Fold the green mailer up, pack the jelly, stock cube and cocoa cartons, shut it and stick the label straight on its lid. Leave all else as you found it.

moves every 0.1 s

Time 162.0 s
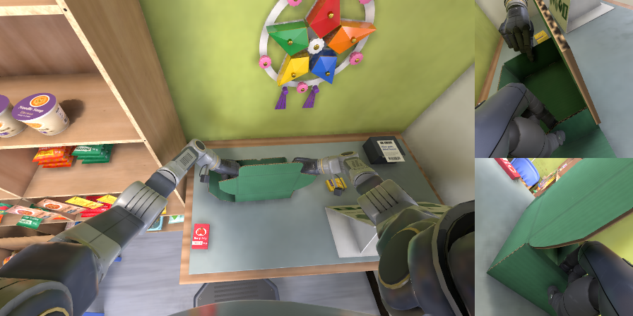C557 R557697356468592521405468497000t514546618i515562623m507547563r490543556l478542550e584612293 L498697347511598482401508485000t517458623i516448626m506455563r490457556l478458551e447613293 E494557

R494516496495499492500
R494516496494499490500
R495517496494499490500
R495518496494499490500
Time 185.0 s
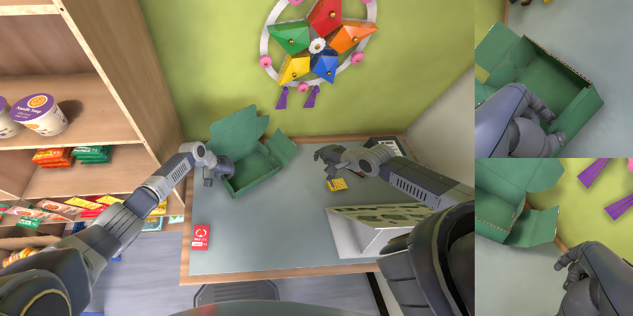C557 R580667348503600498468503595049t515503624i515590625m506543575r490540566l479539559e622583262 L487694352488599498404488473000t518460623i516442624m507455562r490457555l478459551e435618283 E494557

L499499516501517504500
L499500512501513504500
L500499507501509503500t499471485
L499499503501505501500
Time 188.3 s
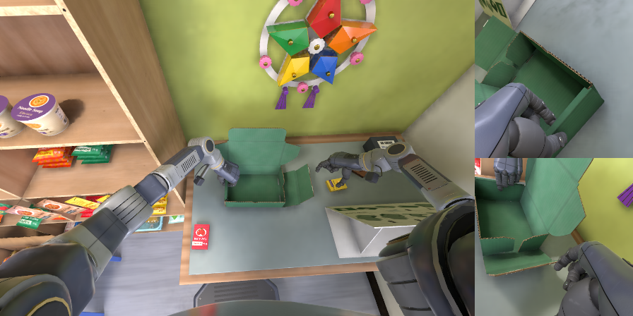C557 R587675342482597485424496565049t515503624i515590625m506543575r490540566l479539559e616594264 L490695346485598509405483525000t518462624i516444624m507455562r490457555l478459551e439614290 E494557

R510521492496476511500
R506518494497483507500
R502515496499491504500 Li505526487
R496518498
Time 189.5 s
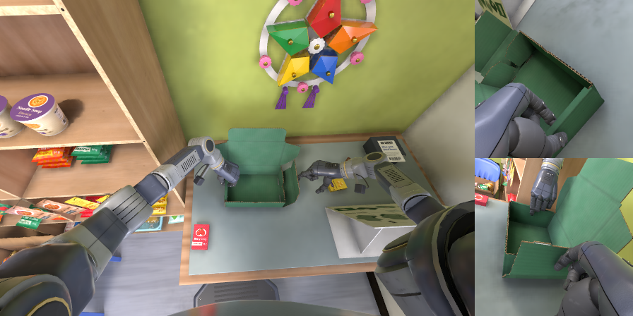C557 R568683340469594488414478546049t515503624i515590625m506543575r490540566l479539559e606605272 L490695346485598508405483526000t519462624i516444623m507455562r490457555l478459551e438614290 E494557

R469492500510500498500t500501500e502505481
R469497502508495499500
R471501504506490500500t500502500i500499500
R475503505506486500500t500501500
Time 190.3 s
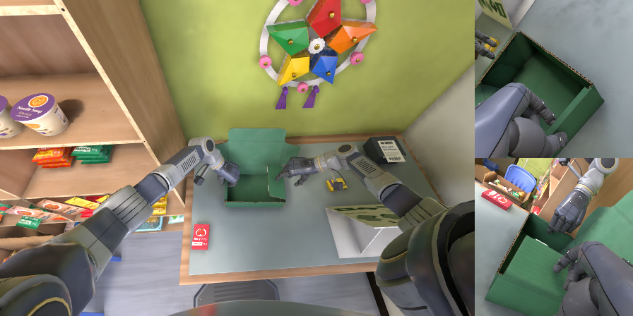C557 R550685344472596496404473511044t515506624i515586625m506543575r490540566l479539559e600607280 L490695346485598508405483526000t519462624i516444623m507455562r490457555l478459551e439614290 E494557

R494507503503491499500i500501500
R497504501502495499500
hold
hold
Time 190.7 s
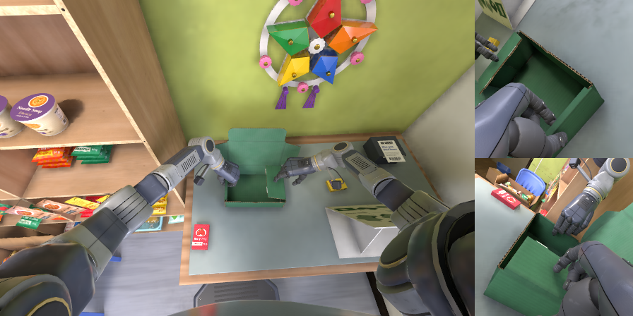C557 R549686344473596496404473504044t515506624i515586625m506543575r490540566l479539559e598607284 L490695346485598508405483526000t519462624i516444623m507455562r490457555l478459551e439614290 E494557

R498504500500500497500t500501500i500499500e501497504
R497508500500500494500t500508500i500492500m500500499r500501499
R496511500501501492500t501518499i502481499m500500497r500500497l500500498
R497512499503501491500t501521498i502477498l501500497
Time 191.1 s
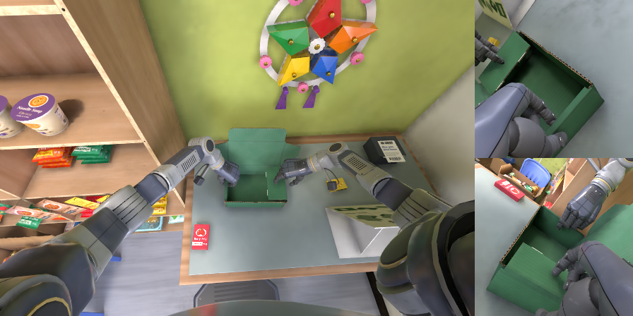C557 R548690344482598498402482505026t516518624i516575625m506544573r490540564l478539558e598607284 L490695346485599508405483526000t519462624i516444623m507455562r490457555l478459551e439614290 E494557

R497510499503501491500t502528494i503471493m500500497r500500497
R496507499503500493500t502525493i503475492m500500497r500500497l501501498
R496507500502500499500t501514497i502483496m500500497r500500497l500500498
R495507500500500506500t500508499i500491499m500500497r500500497l500500498
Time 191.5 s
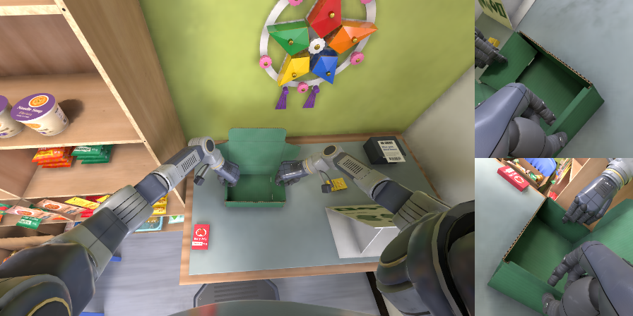C557 R547693345486599501401486504002t516534621i517559622m506544569r490540561l479540555e599607284 L490695346485598508405483526000t519462624i516444623m507455562r490457555l478459551e439614290 E494557

R496505500499500510500t500507499i500493499m500500497r500501498l500501498
R498505500499500510500t501512497i501491498
R499506500500500508500t502516495i501490497m500501498r499502499
R499506500500500506500t502517495i501488496
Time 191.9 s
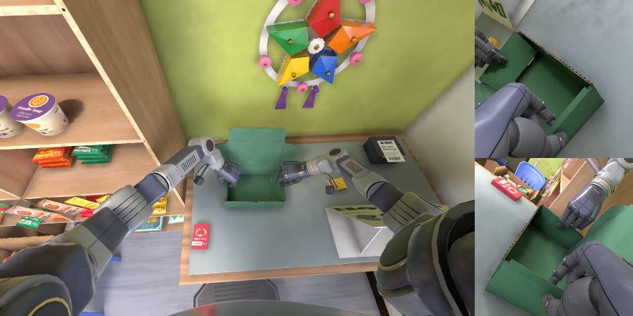C557 R547693345473596501404473505002t516535622i517558623m507544566r490541559l479541553e595610284 L490695346485598509405483525000t519462624i516444623m507455562r490457555l478459551e439614290 E494557

R498506500t502517495i502486495
Rt502517494i502484494
Rt502517494i503482493r500501499l500500499
Rt502518493i503481492
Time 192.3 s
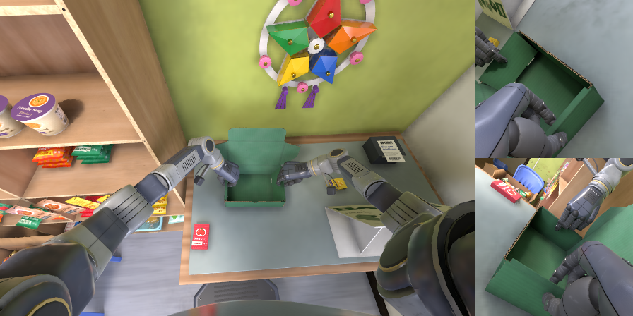C557 R547693345472596500404472504001t516536622i516559623m507544565r490542558l478541553e594610285 L490695346485598509405483525000t519462624i516444623m507455562r490457555l478459551e439614290 E494557

Rt502519493i504480492m500500499
Rt502520492i504479491r500500499
R497509500499499500500t502521492i502478490m500500499
R497513498t501522491i500477489l500501499
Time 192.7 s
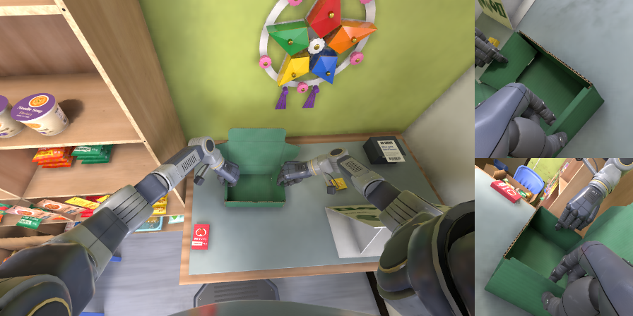C557 R547693345471596500404471504000t517536622i518559624m507544564r490542557l478541552e594610286 L490695346485598509405483525000t519462624i516444623m507455562r490457555l478459551e439614290 E494557

R497516499499500499500
R497519499t502523490i503475488m500500499r500501499
R497522500500500497500
R496524500499500496500
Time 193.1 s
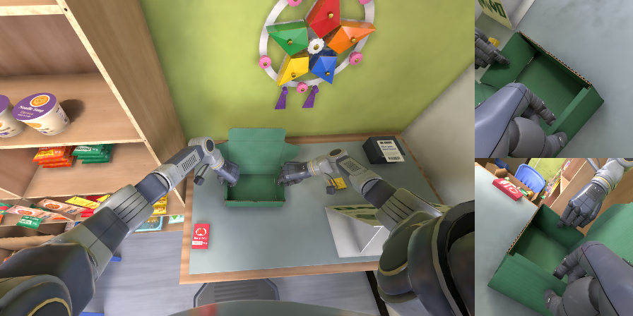C557 R548696346473596500404473504000t516540620i517560624m507544563r490543556l478542551e592611288 L490695347485598509405483525000t518462624i516444624m507455562r490457555l478459551e439614291 E494557

R496524500499500495500
R495520500499500496500
hold
R496519499499500498500
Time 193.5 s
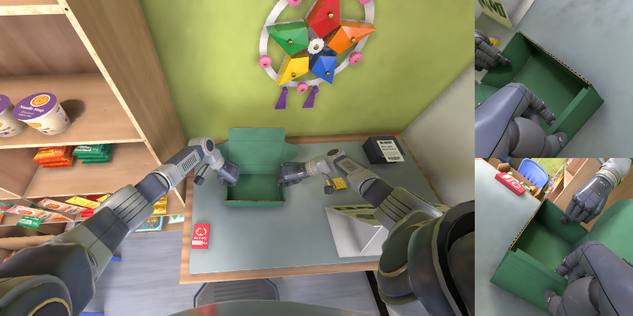C557 R548697347477597500403477504000t516540620i517557623m506546562r490543556l478542551e592611289 L490695347485598509405483525000t518462624i516444624m507455562r490457555l478459551e439614292 E494557

hold
hold
hold
hold
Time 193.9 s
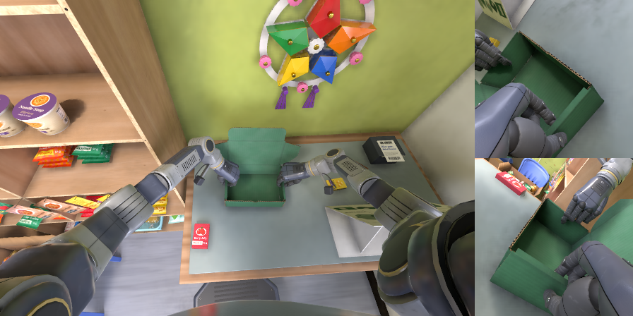C557 R548697346477597500403477504000t516540620i517557623m506546562r490543556l478542551e592611288 L490695347485598509405483525000t518462624i516444624m507455562r490457555l478459551e439614292 E494557

hold
hold
hold
hold
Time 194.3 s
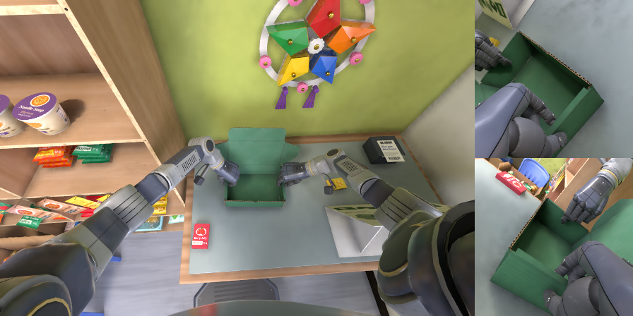C557 R548697346477597500403477504000t516540620i517557623m506546562r490543556l478542551e592611288 L490695347485598509405483525000t518462624i516444624m507455562r490457555l478459551e439614292 E494557

hold
hold
hold
hold
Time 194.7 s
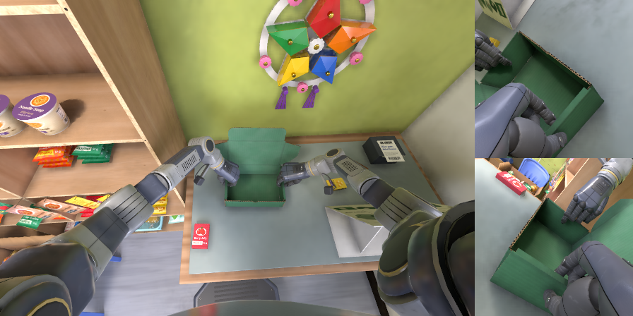C557 R548697346477597500403477504000t516540620i517557623m506546563r490543556l478542551e592611288 L490695347485598509405483525000t518462624i516444624m507455562r490457555l478459551e439614291 E494557

hold
R496518499
hold
hold
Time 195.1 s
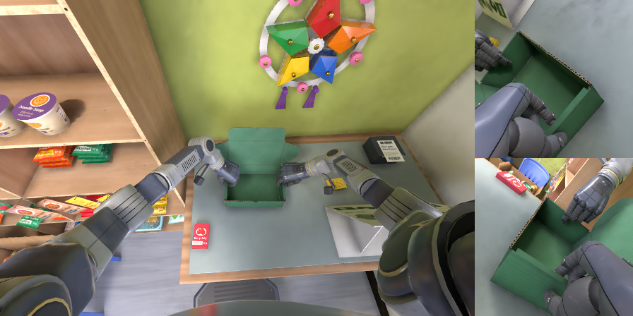C557 R548697346477597500403477504000t516539620i517557623m506546563r490543556l478542551e592611288 L490695347485598509405483525000t518462624i516444624m507455562r490457555l478459551e439614291 E494557

hold
hold
R496517499498500498500
R497517499498500495500
R497517499498500492500
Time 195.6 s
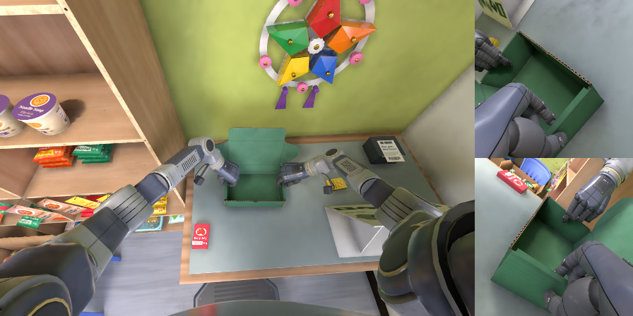C557 R548697346480598500402480504000t516539620i517557623m506546562r490543556l478542551e592610288 L490695347485598509405483525000t518462624i516444624m507455562r490457555l478459551e439614291 E494557

R497517499498501492500
R498517499498501492500
R499518499498500492500
R500517499497500491500
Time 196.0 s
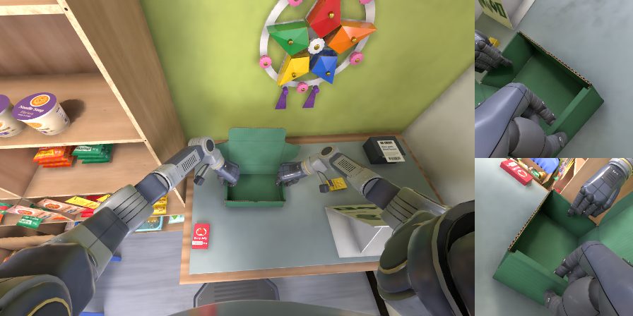C557 R548697346490600499401490505000t516539620i517557623m507545560r490543556l478542551e595609288 L490695347485598509405483525000t518462624i516444624m507455562r490457555l478459551e439614291 E494557

R500518499498500491500
R501518499498500493500
hold
R502518498
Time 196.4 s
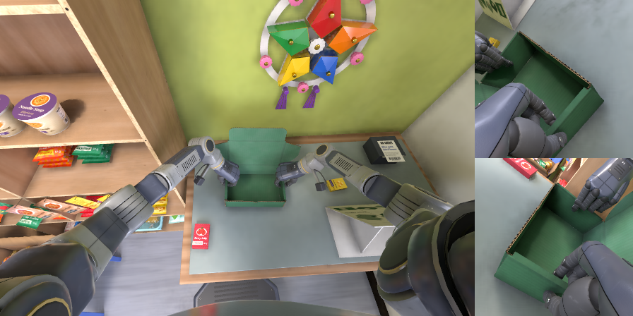C557 R548698346498600497400498505000t516538620i517556623m507545560r490543556l478542551e596607289 L491695347485598509405483525000t518462624i516443624m507455562r490457555l478459551e440614291 E494557

R502519498
hold
hold
R503520498t502518493i503481491m500500503r500500499l500500499
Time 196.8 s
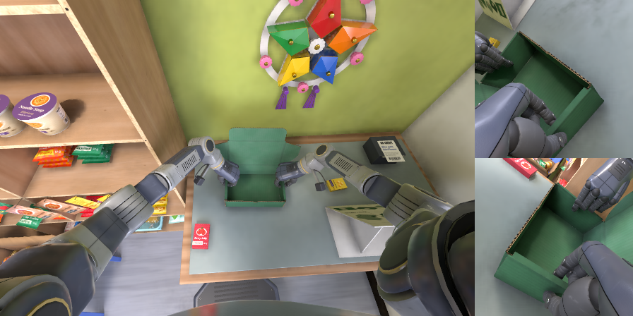C557 R548698346498600498400498505000t516538621i517556622m507545560r490543556l478542551e596607289 L491695347485598509405483525000t518462624i516444624m507455562r490457555l478459551e440614291 E494557

Rt501513496i502485494
R503521498t501510497i501489496
R503521498t501508498i501492498
Rt501507498i501494498
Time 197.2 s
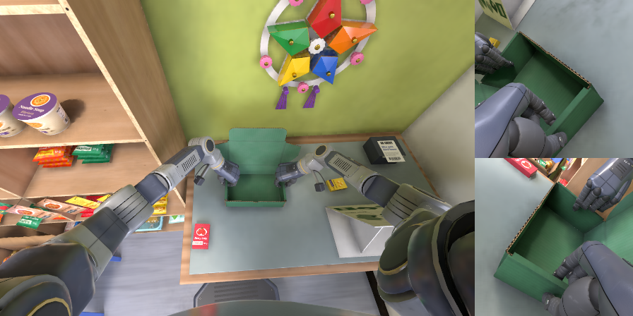C557 R548698346498600498400499505000t516536622i517555622m507545558r490543556l478542551e595608289 L491695347485598509405483525000t518462624i516443624m507455562r490457555l478459551e440614291 E494557

Rt500507498i500496499
Rt500506498i500497499
Rt500506499
Rt500505499i500498500
Rt500507499i500496500
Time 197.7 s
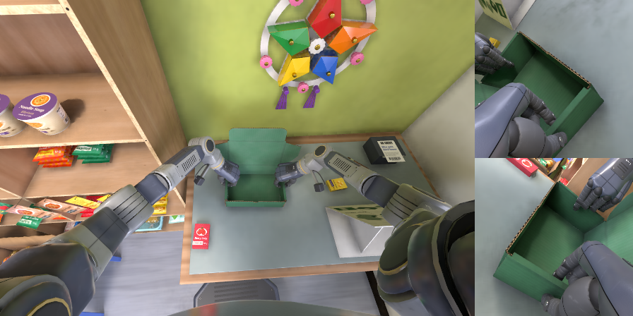C557 R548699346499600499400499505001t516534623i517555623m507544557r490543556l478542551e595608289 L491695347485599509405484525000t518462624i516443624m507455562r490457555l478459551e440614291 E494557

hold
Rt500508498i501496499
Rt500509498i501495498
hold
Rt501512496i501493497r500500501l501500501 Lt501472487i505524489
R505517498t502522492i503483493m499500507 L498509498t500479491i503518493l500499500
R505515498t502521492m500501505 L498507498t499485495i502512496
R505512498t501507498i501495498m500500502r500500499 L498505499t500495499i501504499l500501500
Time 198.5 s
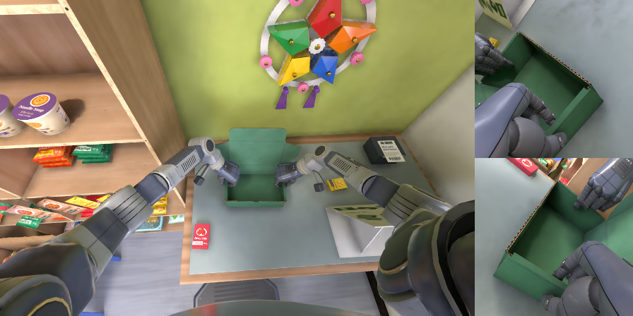C557 R548699346499600498400499505000t516535623i517554624m507545557r490543557l478542551e595608289 L491694346485599509405483525000t517462624i516443624m507455562r490457555l478458551e440614291 E494557

R505508498t500499500i500501500m500500501l499500499 L498502499t501500500i500500499l500501500
R505505498498500500500t500498500i500502500 L498499499t500501500i500499500
R505501498t500501500i500499500 L499494498t500500499i500502499
R505494498t500499500i500500499 L500481498t500501500i500501500
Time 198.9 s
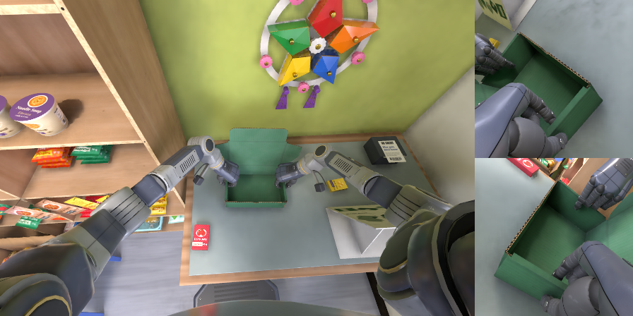C557 R548698344500600497400500504002t516533623i517557624m507545558r490543556l477542550e596607286 L490692344484598508405483526001t518463624i515439625m507455562r490457555l478459551e438614288 E494557

R503486498t500496500i499504500m500499502r500500502l501500501 L499469499500499500500t500505500i500499500
R501479498t500487501i499516501m500498508r500499502l501498504 L500470496500498498500t499516500i500487500m500501505r500502504l501501504
R500476498t500495501i499510501r500498506l501499503e512488500 L502477492499496496500t498518501i500481500m500501504l501501503
R497477498t499490501i499513501m500500509r500499504l501498505 L508476484496490492500t498513500m499501509r500502507l501501506
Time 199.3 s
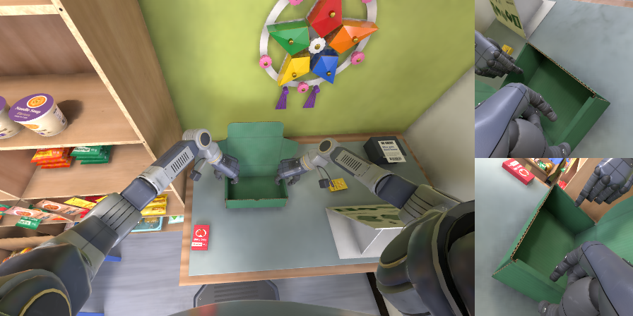C557 R548689344500600497400500505016t516525624i515570625m507543565r490541560l478540554e600604285 L491680342488599506403487521024t516479625i515423625m507456567r490459559l478460554e432616285 E494557

R494480498t500497500i500503500m500501508l500500503 L512471479493484487500t499503500i500498500r500500504
R488486498500501500500t500491500i500507500r500500502l500500503 L513465477492479482500t499504500i500501500m500500506r500500502l500500503
R481493497t500497500i500501500m499500504l500500502 L511460478491475479500t499506500i500499500r500500502l500500502
R472502496501501499500t500490500i500509500r500500502 L508458483490473477500
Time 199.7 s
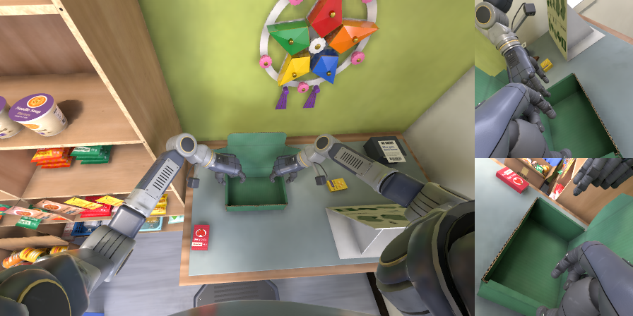C557 R542684343500600497400500506027t515517625i515576625m506543573r490541563l478540558e602602285 L498663333517598494402516487031t515485624i515421625m506457574r490459564l478460558e430624269 E494557

R465512495501502499500t500497500i500503500m500500502r500500502l501500501e487506510 L504461489490473477500t500504500r500500502
R465521494501502500500t500490500i500510500r500500502l501500501e482510510 L500466496490474477500t500503500i500497500r500500502
R469527496501501499500t500497500i500503500r500500502e478514508 L497470502489474477500t500504500i500496500l501501501
R475528496501501499500t500491500i500509500l500499501e478515506 L494476508489473477500t500504500r500501501
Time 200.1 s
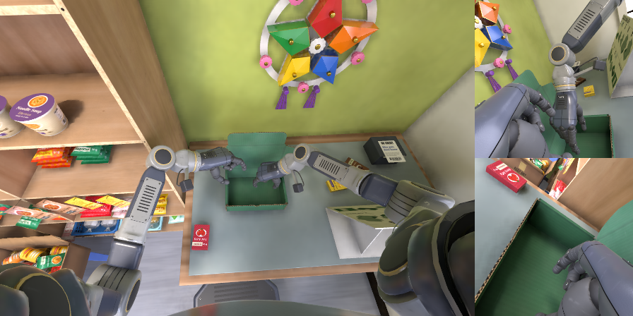C557 R528694342501600498400501508039t515509625i515584625m506543574r490541565l479540559e595606289 L499648333552585494426541446037t515489624i515417625m507457574r490459566l479461560e436630252 E494557

R482526497r500499501e480513503 L491482512490473478500i500497500
R489522498502501500500e483511502 L487490516491474478500t500503500i500497500
R493519497e486509501 L485498520491474477500t500503500i500497500
R496517498 L483509524490474477500t500504500i500497500
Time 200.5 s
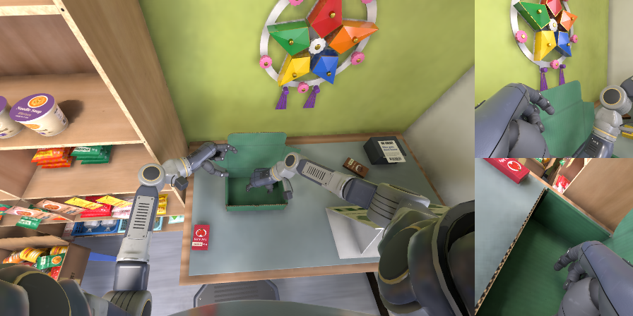C557 R524704341501600499400501509048t515503625i515590625m506543574r490540566l478539559e588611290 L494644342578562510471549418043t515493624i515413625m507457574r490460566l479461560e444632241 E494557

R499516499 L481518527490474478500i500497500
R500514499500500500500 L480528529491474479500t500504500i500497500
R501515499 L480537530491476480500
R502519499i499502500 L481543530492478482500
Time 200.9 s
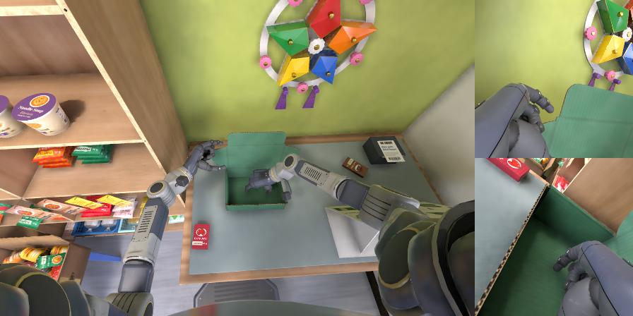C557 R523706343499600499400499509049t515502624i516588625m506543574r490540566l478539559e584613292 L486656357586538533518539410048t515497624i515410625m507457574r490460566l479461560e445632242 E494557

R502522498t500501500 L481547529493480485500i500499500
R503523498i499504500 L484548527493483488500e496500527
Rt500503500 L487544526494486490500e502498531
Ri499506501 L492534520496489492500e506498528
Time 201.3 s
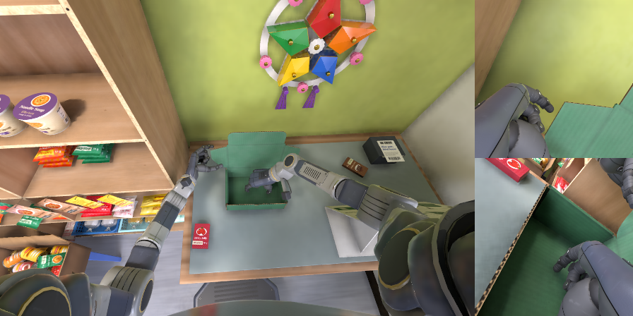C557 R523706344499600499400499509050t515500624i515587625m506543574r490540566l478539559e584613292 L479675368582526551545524414049t515497624i515409625m507457574r490460566l479461560e443631254 E494557

Rt500505501i499507501 L494524514497493495500e507497521
Ri499507500 L497513508498496498500
Ri499507499
Rt500504501i498508499 L500502504500500500500
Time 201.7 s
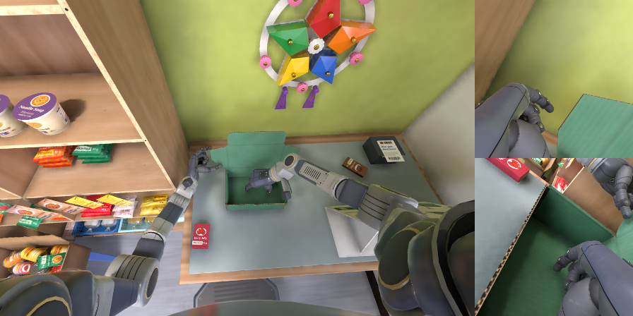C557 R523706344499600499400499509049t515502624i516588625m506543574r490540566l478539559e584613293 L477679370580524555551521416049t515497624i515409625m507457574r490460566l479461560e445630259 E494557

Rt500505501
Ri498508500
Ri498509499
R500502503500500500500t500506501i498508499
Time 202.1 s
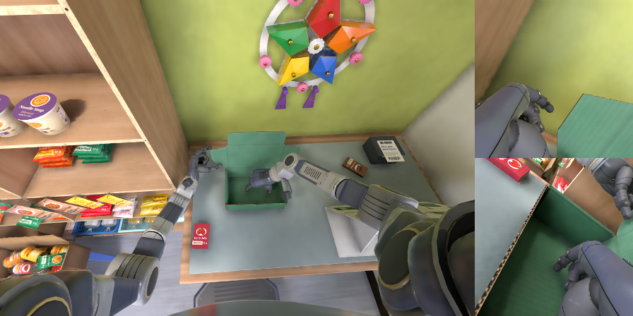C557 R523706343499600499400500508048t515503624i515590626m506543574r490540566l478539559e584613292 L478679370580524554550522416049t515497624i515409625m507457574r490460566l479461560e445630260 E494557

Ri498508499
Rt500502500i501500500
Rt499501500i501495501
Ri501494501
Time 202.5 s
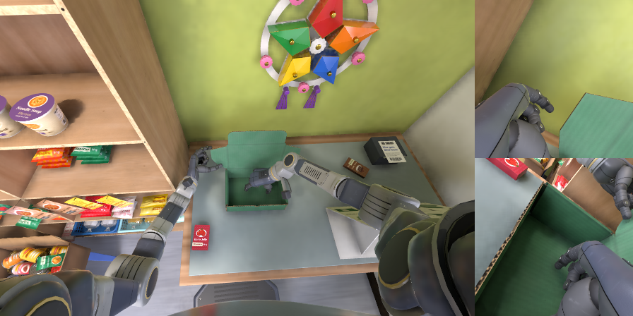C557 R523705343500600499400500509049t516504625i514593625m506543574r490540566l478539559e585613290 L478679369581524554550521416050t515498624i515409625m507457574r490460566l479461560e445630257 E494557

Rt498501500i501499500
Rt500508500i501492501m500500499r500500499
R501504499t500516500i501484501m500500497r500500497l501500497 L499501497501500501500
R501506499t501516500i501483500 L498501493503501503500
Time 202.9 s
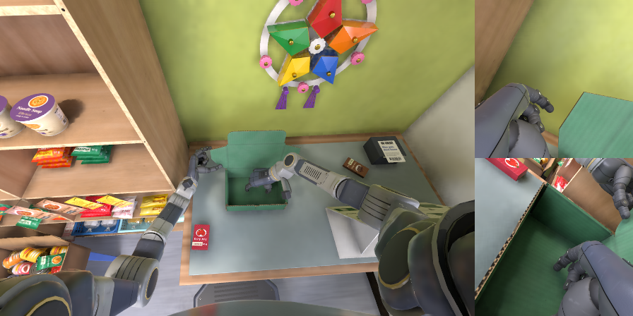C557 R523705343499600499400499509044t516506625i515588626m506543572r490540564l479539558e584613290 L477679368580524554550523416050t515498624i515409625m507457574r490460566l479461560e445630257 E494557

R501510498t500511500i500489500m500500497r500500497 L498501489504502505500
R501513497t499506500i500495500m500500497r500500497l501501497 L498501487505503506500e504502493
R501514497t499504500i500499500m500500497 L502502489505505504500e505501499
Rt500503500i501502500m500500497r500501497 L509503493504509500500e502499510
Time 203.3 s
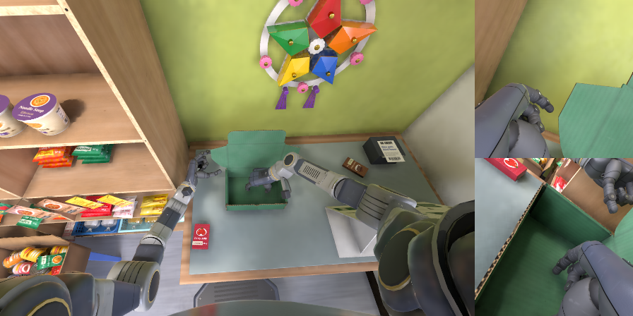C557 R522706345499600499400499509043t515505624i515583626m507543569r491540560l479540554e583613292 L478680364582526551543532415050t515498624i515409625m507457574r490460566l479461560e446631256 E494557

Rt500502500i501503500r499501499l499501499 L513501494504511497500e501497515
Rt500501500i500504500l499500500 L514501491503512496500e499497514
Ri500505500m500500502r500500502l500500502 L509500485500511497500
Rt499500500m500500503 L501499479498509499500
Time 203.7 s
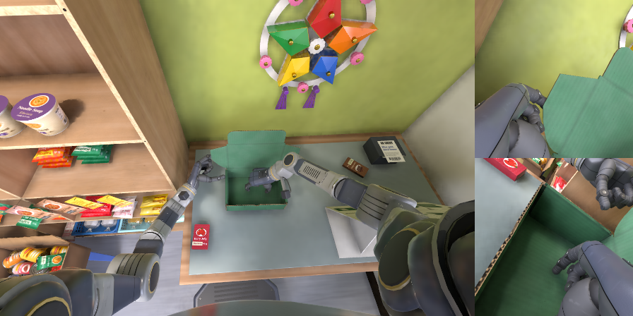C557 R522706344499600499400499509044t516505624i515583625m507543568r490541561l478540555e583613291 L483679357590521537529533410050t515498624i515409625m507457574r490460566l479461560e446630259 E494557

Rt499500501i500506500m500500503r500500503l501500502 L498498474496507501500
Rm500500502l500499502 L498497472494505501500
Rm500500502r500500502 L503497472493505502500
Rt499499500 L512498474493507503500i500503501
